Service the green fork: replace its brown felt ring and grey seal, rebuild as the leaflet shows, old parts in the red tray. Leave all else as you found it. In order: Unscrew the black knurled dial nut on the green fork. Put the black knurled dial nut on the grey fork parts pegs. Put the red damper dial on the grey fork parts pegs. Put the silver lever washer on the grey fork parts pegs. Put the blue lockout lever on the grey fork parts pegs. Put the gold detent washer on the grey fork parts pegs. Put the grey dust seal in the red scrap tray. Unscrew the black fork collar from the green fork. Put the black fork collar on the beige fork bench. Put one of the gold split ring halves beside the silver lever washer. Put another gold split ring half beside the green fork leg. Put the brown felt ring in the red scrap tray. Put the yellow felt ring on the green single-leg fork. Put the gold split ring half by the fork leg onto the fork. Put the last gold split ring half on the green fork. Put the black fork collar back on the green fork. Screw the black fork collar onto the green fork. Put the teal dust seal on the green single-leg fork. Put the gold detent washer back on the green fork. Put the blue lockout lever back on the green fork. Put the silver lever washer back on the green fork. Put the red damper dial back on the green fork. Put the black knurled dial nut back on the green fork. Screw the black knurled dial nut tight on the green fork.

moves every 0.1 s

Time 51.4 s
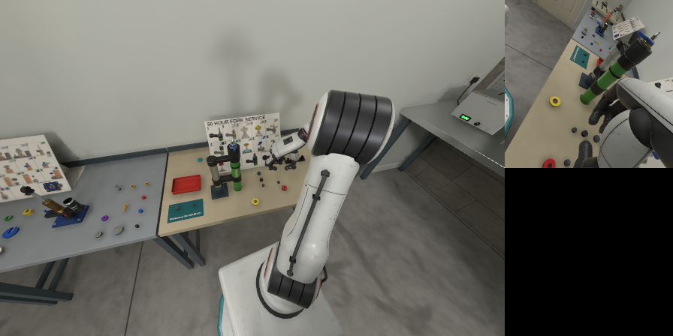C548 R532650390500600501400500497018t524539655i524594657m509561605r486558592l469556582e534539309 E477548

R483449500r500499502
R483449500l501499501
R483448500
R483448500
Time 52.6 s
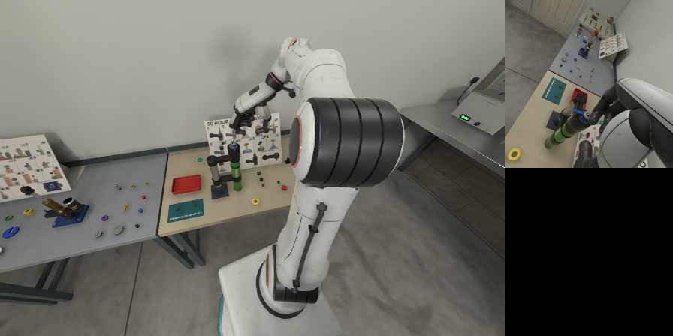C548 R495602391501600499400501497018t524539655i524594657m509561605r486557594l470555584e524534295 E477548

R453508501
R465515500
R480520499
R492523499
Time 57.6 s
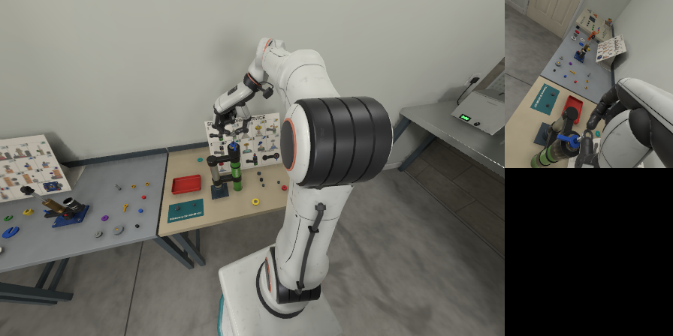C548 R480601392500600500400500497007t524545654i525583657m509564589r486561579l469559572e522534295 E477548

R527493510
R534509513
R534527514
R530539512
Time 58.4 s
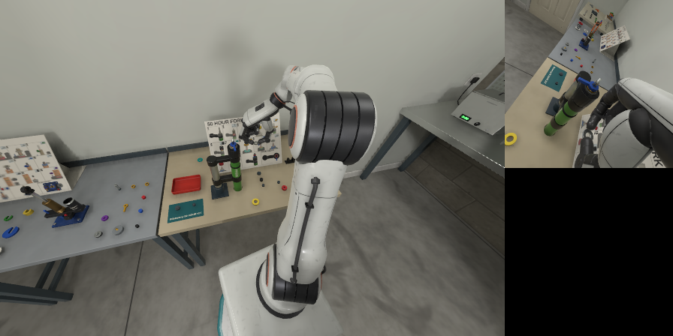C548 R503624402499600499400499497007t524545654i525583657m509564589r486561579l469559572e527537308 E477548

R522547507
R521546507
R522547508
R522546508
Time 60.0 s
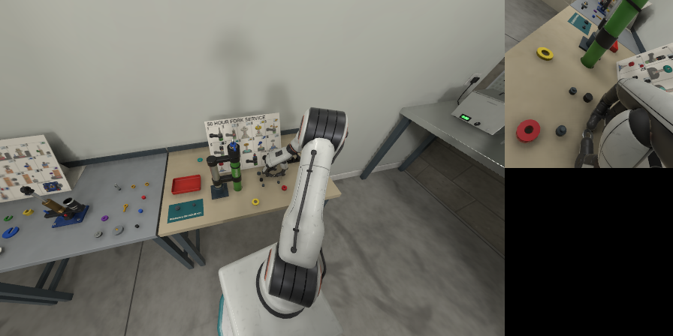C548 R530692412500600500400500497007t524545654i525583657m509564589r486561579l469559572e541562342 E477548

hold
Rt501503499i501497499
R500499499t500501500i500499500
Rt500499500i500501500
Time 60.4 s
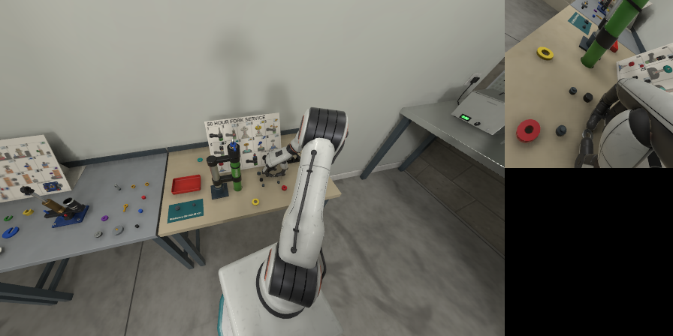C548 R530692412500600500400500497008t524545655i526583657m509564589r486561579l469559572e541562342 E477548

Rt500498500i500502500
Rt500497500i500503500
Rt500497500i499504500
Rt500496500i499509500m500498506r500500504l501498505
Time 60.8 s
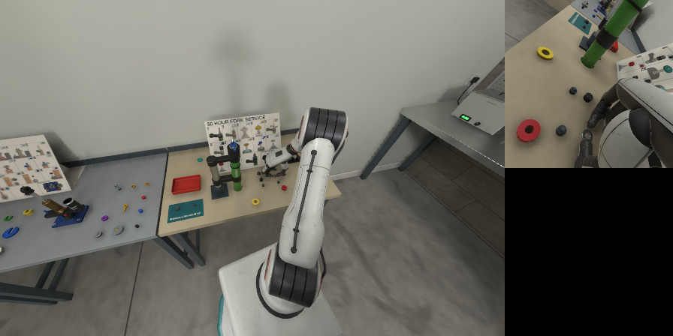C548 R530692412500600500400500497013t524542655i525587657m509564589r486561580l469559572e541562342 E477548

Rt500499500i499509500m500499508r500498505l500498504
Ri499507500m499500508r500497509l501498508
Rm499500509r500498507l501499505
Rm500499507r500500505
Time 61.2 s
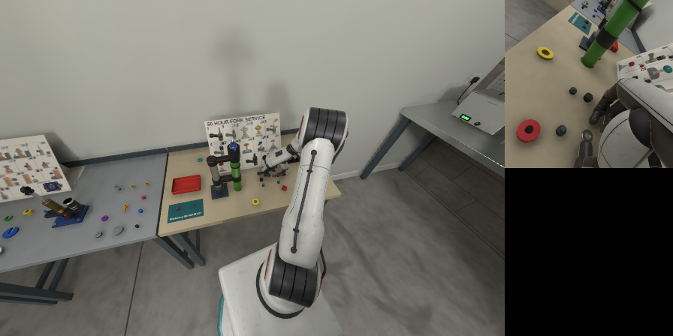C548 R530692412500600500400500497017t524541655i524595656m509562601r486558590l470556580e541562342 E477548

Ri499500500m500499505r500500503l500500502
R500495499i500499500m500500503r500500503l500500502
R499488499i500498500l500500503
R497475498i500497500r500499502l501500502
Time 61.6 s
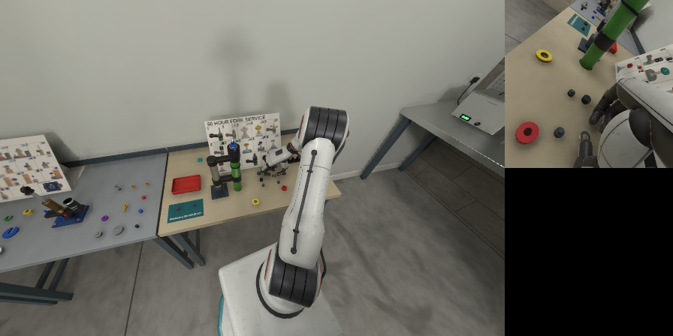C548 R530689412500600500400500497016t524541655i524594656m509562605r486558593l469556583e541561341 E477548

R492460496
R488451494i500498500
R484447493
R481448492
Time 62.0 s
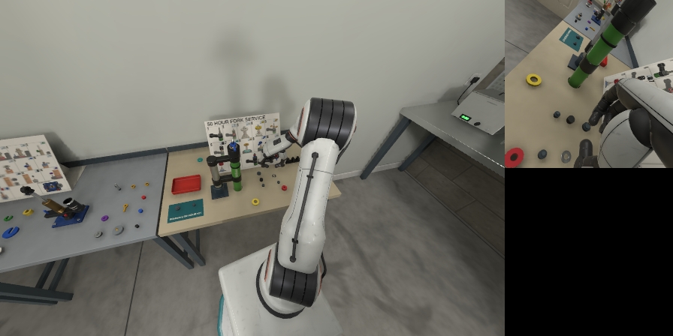C548 R524668410500600501400500497015t524541655i524593657m509562605r486557594l470556584e537551331 E477548

R481448491
R480449491
R480448492
R480447492
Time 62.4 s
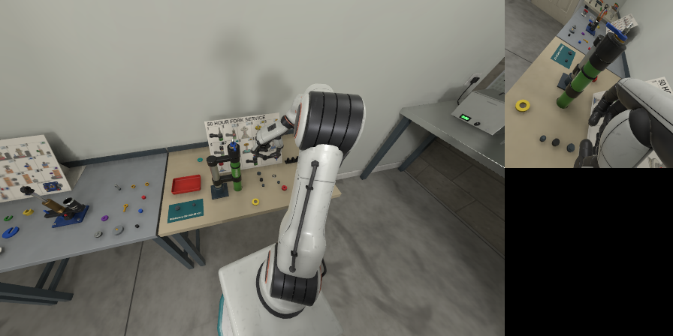C548 R516645407500600501400500497015t524541655i524592657m509562605r486557594l470556584e531543320 E477548

R481447491
R481448491
R480448491
R479448492
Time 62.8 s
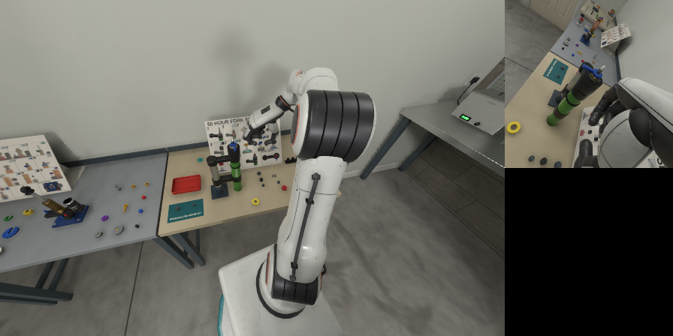C548 R507623403500600501400500497015t524541655i524592657m509562605r486557594l470556584e528538310 E477548

R479449491
R476452489
R470458487
R463470485
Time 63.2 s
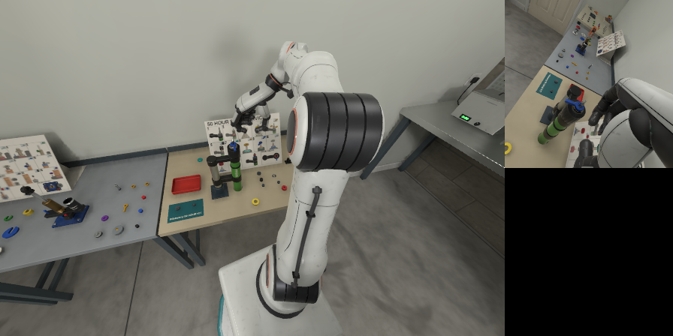C548 R496604399500600501400500497015t524541655i524592657m509562605r486557594l470556584e525535302 E477548

R458484483
R459499483
R467512486
R479521491
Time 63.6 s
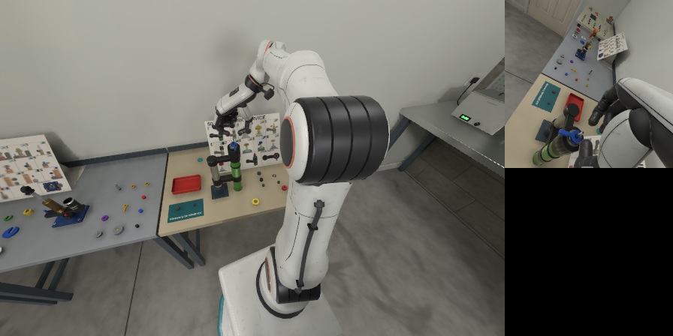C548 R480605392501600500400501497015t524541655i524592657m509562605r486557594l470556584e522534297 E477548

R492528496
R500527499
R502519500
R501510500
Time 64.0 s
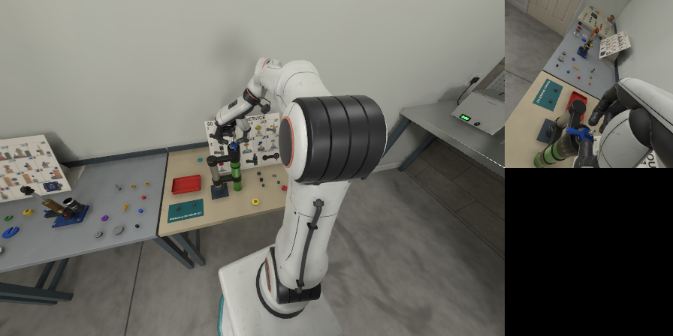C548 R479615392500600500400500497015t524541655i524592657m509562605r486557594l470556584e521534297 E477548

hold
R501500499
hold
hold
Rt500504500i501495500
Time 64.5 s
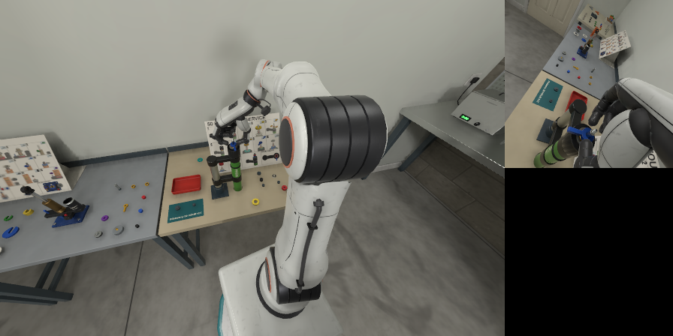C548 R479615392500600500400500497015t524541655i524592657m509562605r486557594l470556584e521534297 E477548

hold
Ri501495500
Rt500502500i500495500
Rt500502500i500495500
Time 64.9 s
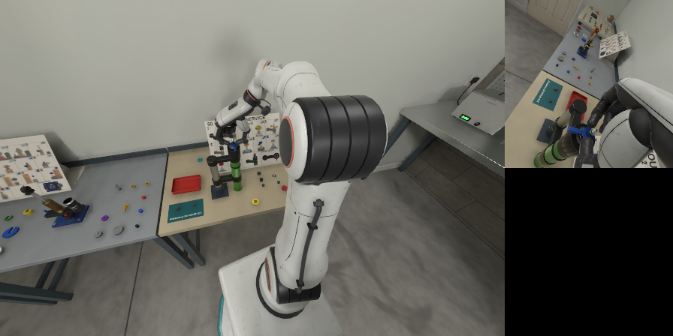C548 R479615392500600500400500497008t524545655i525586657m509562605r486557594l470556584e521534297 E477548

Rt500498500i500499500
Rt500501499i500498498m500500499r500500499
Rt501503498i501496497m500500496r500500496l500500497
Rm500500495
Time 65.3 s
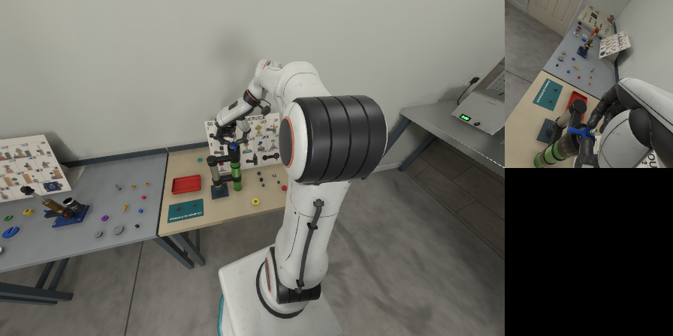C548 R479615392500600500400500497008t524544654i526585656m509562602r486557591l470556582e522534297 E477548

Rt501505499i501495499m500500495r500500496l501501496
Rt500505498m500500496r500500496l501501497
Rm500500496r500501496l501501497
Rt500503499i500497499m500500496r500501496l500501497
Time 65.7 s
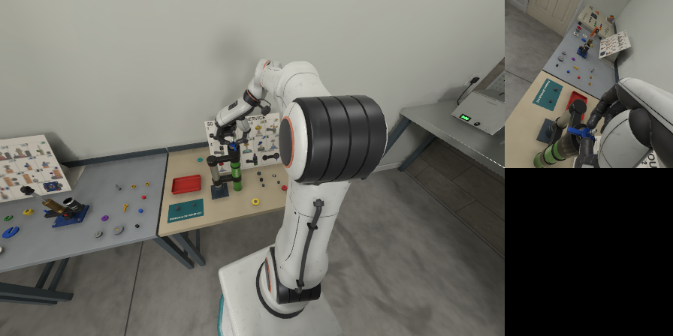C548 R479615392500600500400500497008t524544655i526585657m509562597r486557586l470557578e522534297 E477548

Rm500501496l500501497
R500499499m500501498r500502498
R500496500
R501492500
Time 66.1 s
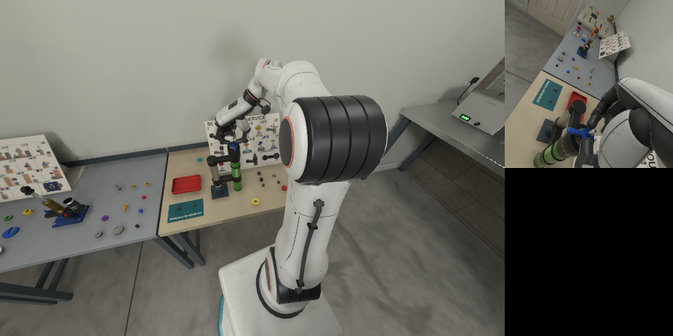C548 R478614392500600500400500497008t524544655i525585657m509563594r486559584l470558576e522534297 E477548

R501490499
R501489499
R500490499
R500489499
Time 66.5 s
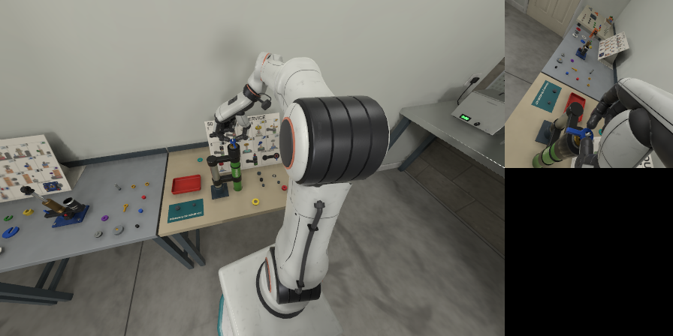C548 R479610392500600500400500497008t524545655i525585657m509563594r486559584l470558575e522534296 E477548

R500491499
hold
hold
hold
R501494499
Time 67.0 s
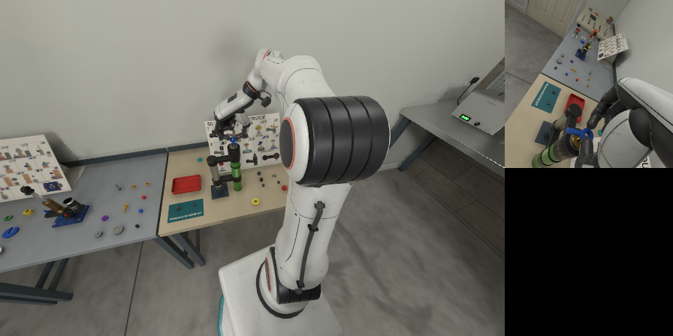C548 R478609392500600500400500497008t524545655i525585657m509563594r486559584l470558575e522534296 E477548

R501488499
R501483499
R502481499
R511480497
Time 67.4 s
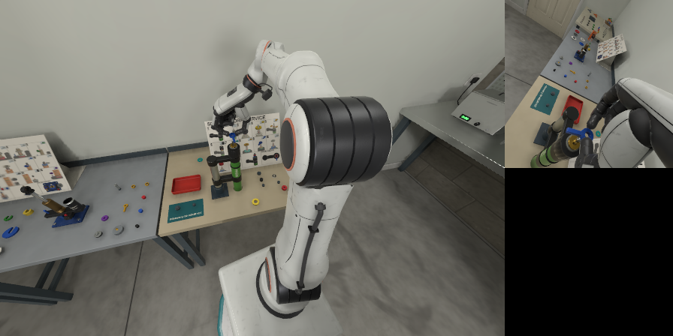C548 R479602392500600500400500497008t524545655i525585657m509563594r486559584l470558575e522534295 E477548

R523481494500501500500
R536488491l500500501
R545497489t501504498i501496498r499501499l501500500
R543510489t501505498m500500498r499501498l500500499
